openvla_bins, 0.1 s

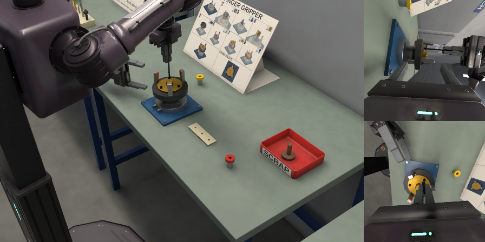R -52 -223 1517, 4 78 63, 70 -47 54, 4. L -146 -167 1582, 89 26 -38, -4 -78 -63, 86. Base. Camera 963, -4 -78 -63

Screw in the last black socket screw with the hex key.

128 128 128 129 164 156 0 128 128 128 128 128 128 199 128 128 128
